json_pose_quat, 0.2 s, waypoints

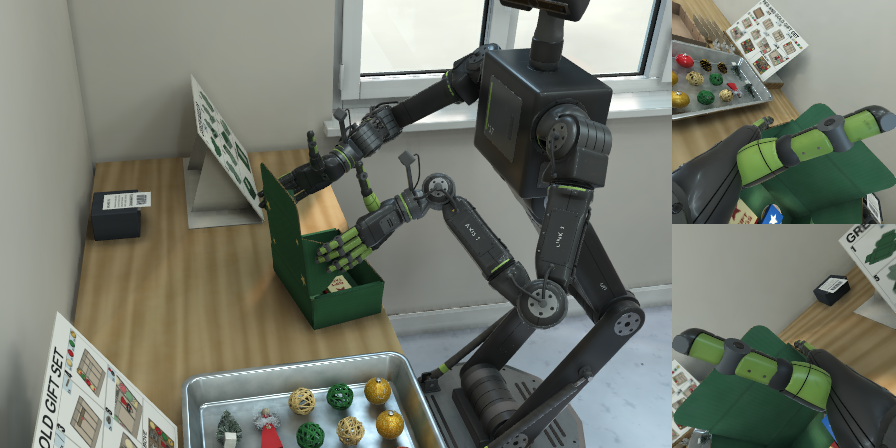R 552 24 1016, 41 85 -32, 82 -50 -28, 96, tips 122 2 32, 26 141 99, 5 143 111, -18 145 98, -42 128 78. L 499 124 1013, 70 -64 -33, -58 -77 26, 96, tips 122 -1 32, 26 -141 99, 6 -142 112, -18 -145 97, -38 -123 85. Base. Camera 802 1416 1791, -20 -84 -51, -98 22 2
{"right": {"position": [0.552, 0.024, 1.016], "rotation": [0.379, -0.745, -0.327, -0.442], "gripper": 0.096, "thumb": [0.122, 0.002, 0.032], "index": [0.026, 0.141, 0.099], "middle": [0.005, 0.143, 0.111], "ring": [-0.018, 0.145, 0.098], "little": [-0.042, 0.128, 0.078]}, "left": {"position": [0.499, 0.124, 1.013], "rotation": [0.283, 0.794, -0.185, 0.506], "gripper": 0.096, "thumb": [0.122, -0.001, 0.032], "index": [0.026, -0.141, 0.099], "middle": [0.006, -0.142, 0.112], "ring": [-0.018, -0.145, 0.097], "little": [-0.038, -0.123, 0.085]}, "base": [0.000, 0.000, 0.000]}

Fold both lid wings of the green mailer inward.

{"right": {"position": [0.555, 0.028, 1.017], "rotation": [0.372, -0.748, -0.313, -0.451], "thumb": [0.122, 0.000, 0.031], "index": [0.027, 0.142, 0.099], "middle": [0.006, 0.141, 0.114], "ring": [-0.018, 0.144, 0.097], "little": [-0.044, 0.129, 0.076]}, "left": {"position": [0.504, 0.123, 1.013], "rotation": [0.293, 0.792, -0.193, 0.500], "thumb": [0.122, 0.000, 0.031], "middle": [0.005, -0.140, 0.114], "little": [-0.038, -0.123, 0.084]}}
